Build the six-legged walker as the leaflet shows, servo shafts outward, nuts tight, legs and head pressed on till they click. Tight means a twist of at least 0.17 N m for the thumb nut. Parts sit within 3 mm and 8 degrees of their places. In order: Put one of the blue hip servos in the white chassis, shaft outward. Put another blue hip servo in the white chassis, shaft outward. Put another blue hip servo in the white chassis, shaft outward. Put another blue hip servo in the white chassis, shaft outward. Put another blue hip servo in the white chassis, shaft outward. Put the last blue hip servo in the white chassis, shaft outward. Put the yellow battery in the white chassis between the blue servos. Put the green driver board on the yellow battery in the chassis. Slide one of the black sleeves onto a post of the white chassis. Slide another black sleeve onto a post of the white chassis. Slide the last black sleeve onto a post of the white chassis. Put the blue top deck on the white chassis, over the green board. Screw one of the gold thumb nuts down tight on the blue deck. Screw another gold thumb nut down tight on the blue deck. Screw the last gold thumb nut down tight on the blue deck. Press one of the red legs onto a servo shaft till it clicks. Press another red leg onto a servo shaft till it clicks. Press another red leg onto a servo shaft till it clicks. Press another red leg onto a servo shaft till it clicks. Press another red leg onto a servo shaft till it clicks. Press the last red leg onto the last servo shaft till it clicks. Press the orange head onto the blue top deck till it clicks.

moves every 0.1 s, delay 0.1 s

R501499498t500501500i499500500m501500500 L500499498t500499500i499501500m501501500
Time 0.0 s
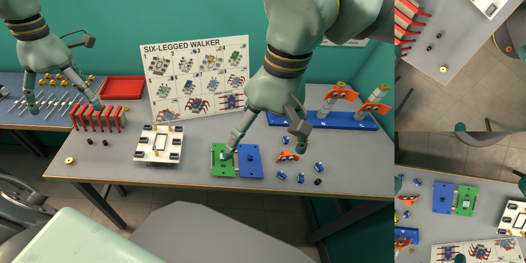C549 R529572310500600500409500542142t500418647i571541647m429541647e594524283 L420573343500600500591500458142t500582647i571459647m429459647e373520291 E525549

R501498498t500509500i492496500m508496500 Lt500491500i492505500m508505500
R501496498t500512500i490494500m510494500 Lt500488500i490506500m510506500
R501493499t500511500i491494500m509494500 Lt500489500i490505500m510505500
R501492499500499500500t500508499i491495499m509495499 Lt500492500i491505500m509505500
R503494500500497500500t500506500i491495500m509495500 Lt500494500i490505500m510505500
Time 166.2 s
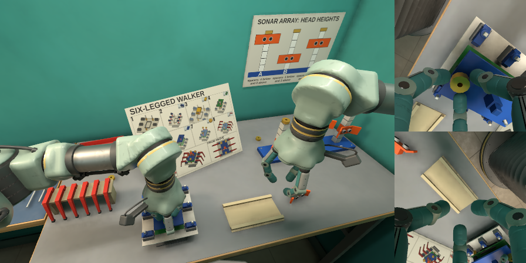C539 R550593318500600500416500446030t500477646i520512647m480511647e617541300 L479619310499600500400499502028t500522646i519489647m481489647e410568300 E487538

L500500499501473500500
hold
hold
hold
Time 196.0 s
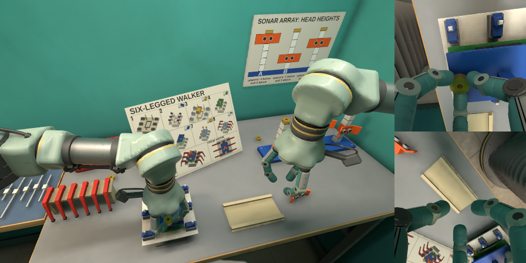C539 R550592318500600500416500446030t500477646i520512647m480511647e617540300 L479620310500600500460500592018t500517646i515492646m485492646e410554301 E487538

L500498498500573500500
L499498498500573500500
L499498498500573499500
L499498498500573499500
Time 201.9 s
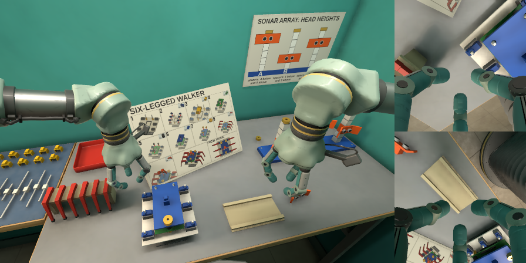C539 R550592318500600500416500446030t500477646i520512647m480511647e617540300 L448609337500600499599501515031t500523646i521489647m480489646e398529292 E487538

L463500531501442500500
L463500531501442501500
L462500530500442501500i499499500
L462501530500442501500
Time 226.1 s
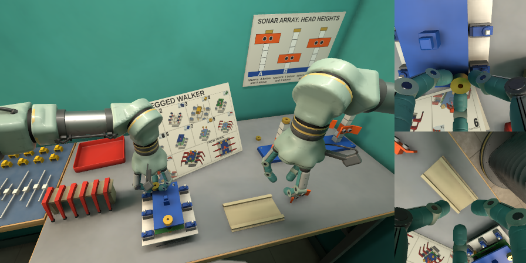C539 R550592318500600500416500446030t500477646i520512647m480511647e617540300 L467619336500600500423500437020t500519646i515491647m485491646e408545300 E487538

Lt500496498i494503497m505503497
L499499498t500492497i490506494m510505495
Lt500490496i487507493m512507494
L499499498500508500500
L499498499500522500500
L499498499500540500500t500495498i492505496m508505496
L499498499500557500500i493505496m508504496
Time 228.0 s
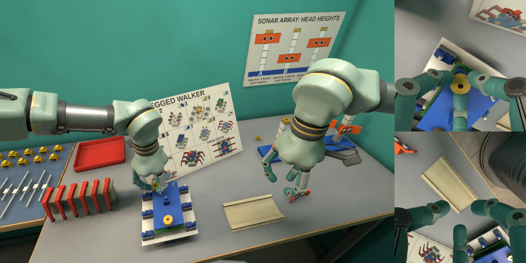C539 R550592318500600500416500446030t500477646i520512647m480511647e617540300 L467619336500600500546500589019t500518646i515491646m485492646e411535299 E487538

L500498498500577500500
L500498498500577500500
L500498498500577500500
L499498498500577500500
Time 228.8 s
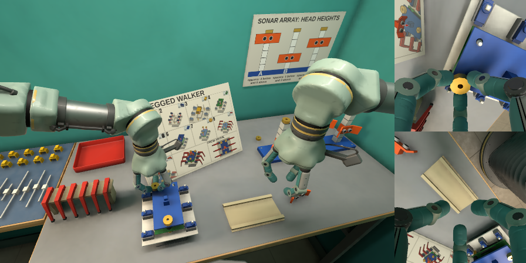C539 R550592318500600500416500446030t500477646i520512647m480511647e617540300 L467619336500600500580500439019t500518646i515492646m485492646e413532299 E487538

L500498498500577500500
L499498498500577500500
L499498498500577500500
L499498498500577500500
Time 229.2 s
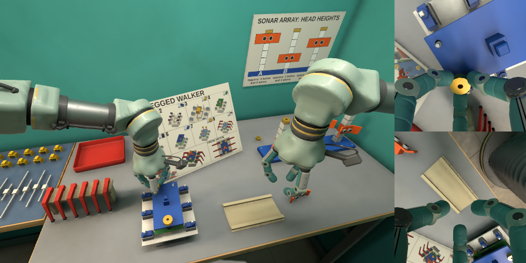C539 R550592318500600500416500446030t500477646i520512647m480511647e617540300 L467619336500600500505500400019t500518646i515491646m485491646e414531299 E487538

L499498498500562500500
L499498498500538500500i488506494m511507494
hold
L499498499500505500500
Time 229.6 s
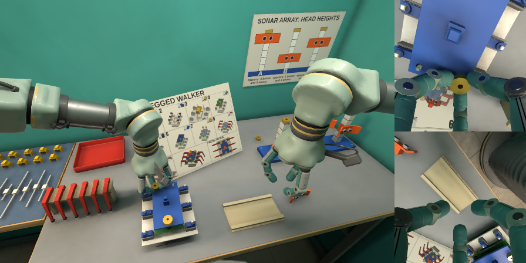C539 R550592318500600500416500446030t500477646i520512647m480511647e617540300 L467619336500600500453500412019t500518646i515491646m485492646e414530299 E487538

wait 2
Lt500494497i491506495m510506495
Lt500497499i495503498m506503498
Lt500499499i498501499m502501499
Lt500501500i501499500m499500500
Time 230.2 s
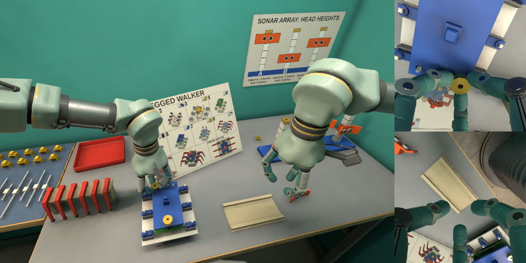C539 R550592318500600500416500446030t500477646i520512647m480511647e617540300 L467619336500600500452500413022t500519646i516490647m484491646e414530299 E487538

L499499498t500502500i502499500m498499500
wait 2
L500499498500497500500
L500498499500485500500t500499500
L500498499500470500500
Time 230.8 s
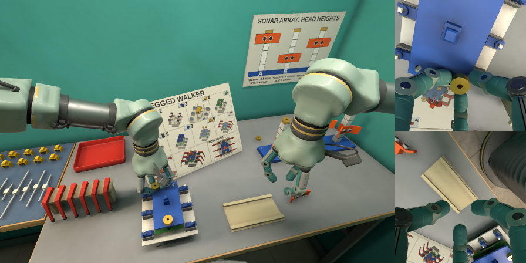C539 R550592318500600500416500446030t500477646i520512647m480511647e617540300 L467619336499600500455500411025t500520646i517490647m482491646e414530299 E487538

L499498499500450500500i501499500m499499500
L499498498500436500500t500501500
L499498498500428500500e499502500
L499499498501425500500
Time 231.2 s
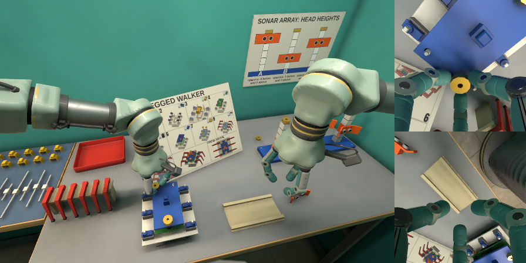C539 R550592318500600500416500446030t500477646i520512647m480511647e617540300 L467619336500600499517500401026t500520646i518489647m482490646e414531299 E487538

L499499499501424500500t500501500
L499499499501423500500i501500500
L499499499500423500500t500501501m499499500
L500498499500423500500
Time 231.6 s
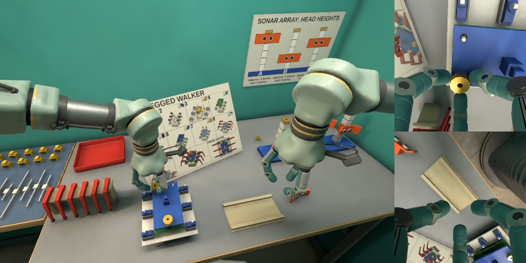C539 R550592318500600500416500446030t500477646i520512647m480511647e617540300 L467619336500600500586500449027t500521646i519489647m481490646e413532299 E487538

L500498498500423500500
L499498498500423500500
L499499498500423500500
L499499499500423500500
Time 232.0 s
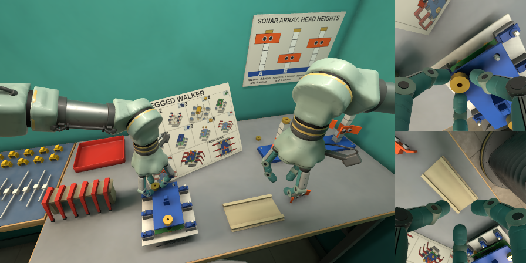C539 R550592318500600500416500446030t500477646i520512647m480511647e617540300 L467619336500600500595500532029t500522647i519489647m481489646e412533299 E487538

L499499499500423500500
L499499499500423501500
L499499499500423501500e500505501
L500499498500423500500
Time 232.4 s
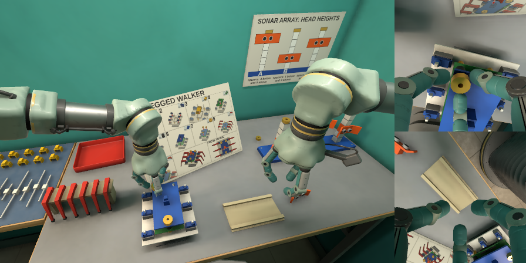C539 R550592318500600500416500446030t500477646i520512647m480511647e617540300 L467619336500600499536501593029t500522647i519489647m481489646e411535299 E487538

L500499498500423500500
L500499498500423500500
L499499499500423500500
L499498499500423500500
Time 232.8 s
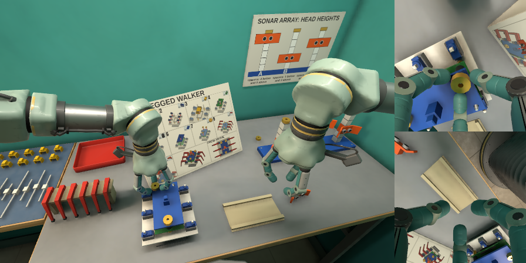C539 R550592318500600500416500446030t500477646i520512647m480511647e617540300 L467619336500600500452501588029t500522647i519489647m481489646e410538299 E487538

L499499499500423501500
L500499498500423500500
L499499499500423500500
L499499499500423500500
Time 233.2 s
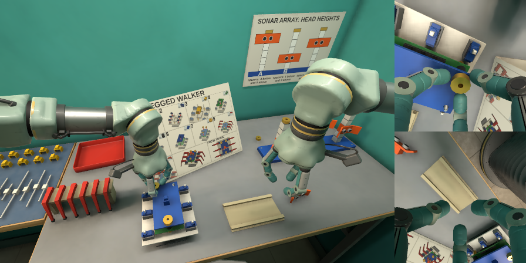C539 R550592318500600500416500446030t500477646i520512647m480511647e617540300 L467619336500600500402500520029t500522647i519489647m481489646e409541299 E487538

L499499499500423500500
L500500498500428500500e500508501
L500499498500449500500
hold
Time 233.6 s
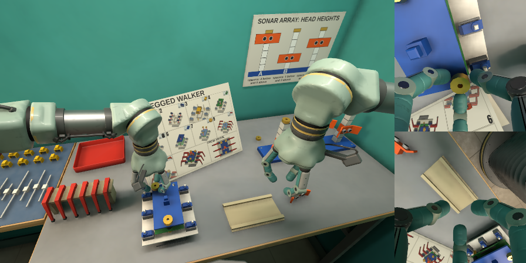C539 R550592318500600500416500446030t500477646i520512647m480511647e617540300 L467619336500600500418500443029t500522647i519489647m481489646e408543300 E487538

hold
L499499499
hold
Lt500499500i499501500
Lt500494500i496503500m504502500
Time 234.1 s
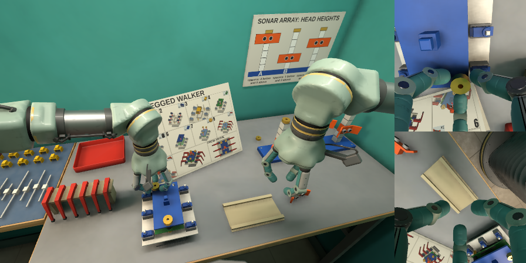C539 R550592318500600500416500446030t500477646i520512647m480511647e617540300 L467619336500600500423500437028t500522647i519489647m481489646e408544300 E487538

hold
Lt500494500i496503500m504502500
Lt500500499i495503500m500501500
Lt500494497i494503497m506504497
Lt500488494i486508492m514509492
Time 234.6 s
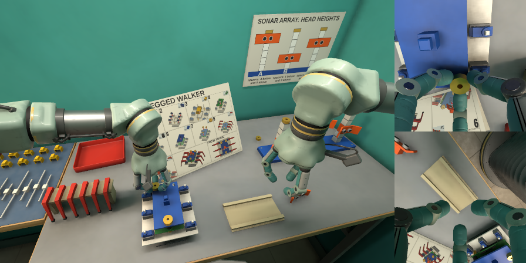C539 R550592318500600500416500446030t500477646i520512647m480511647e617540300 L467619336500600500422500437021t500518647i515491647m483490647e408544300 E487538

Lt500486493i485509490m516509491
hold
L499498499500508500500t500487494i486508492
L500498499500521500500
L500498499500540500500i486509492
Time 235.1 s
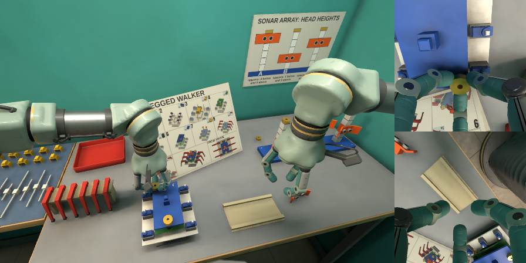C539 R550592318500600500416500446030t500477646i520512647m480511647e617540300 L467619336500600500420500440019t500516646i514491646m484491646e408543300 E487538

L499498499500558500500
L499498499500569500500
L499498499501575500500
L499498498501576499500t500486493i484511490m517509491
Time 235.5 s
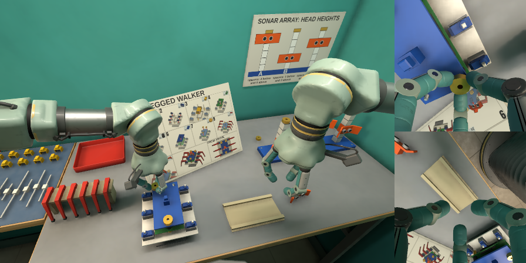C539 R550592318500600500416500446030t500477646i520512647m480511647e617540300 L467619336500600500400500499019t500517646i514491646m484491646e410540300 E487538

L499498498500577499500t500484492i482512488m519510489
L499498499500577500500t500483491i481513487m521511488
L499498499500577500500
L500498499500577500500
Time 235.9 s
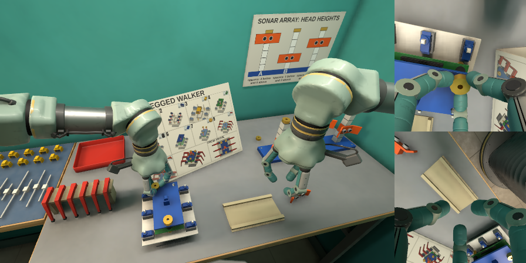C539 R550592318500600500416500446030t500477646i520512647m480511647e617540300 L467619336500600500434500575018t500516646i514491646m484491646e410538299 E487538

L499498498500578500500
L499498498500578500500
L499498498500578500500
L499498498500577500500
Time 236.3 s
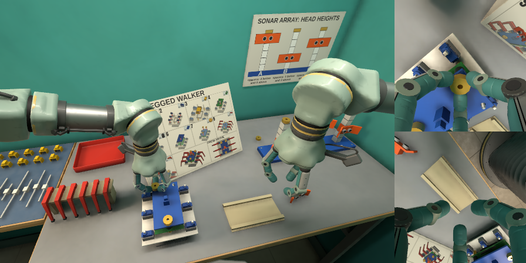C539 R550592318500600500416500446030t500477646i520512647m480511647e617540300 L466619336500600500516500599018t500516646i514491646m484491646e412535299 E487538

L499498498500577499500
L499498498500577499500
L499498499500577499500
L499498499500577500500
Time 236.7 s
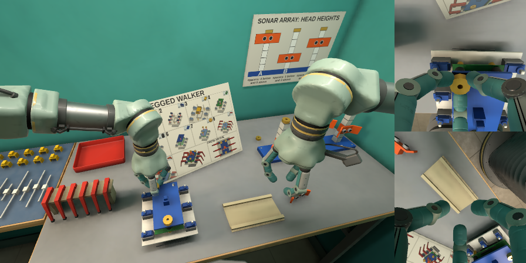C539 R550592318500600500416500446030t500477646i520512647m480511647e617540300 L467619336500600500586500551018t500516646i514491646m484491646e412534299 E487538

L499498499500577500500
L499498498501577500500
L499498498501577499500i481514488
L499498498500577500500
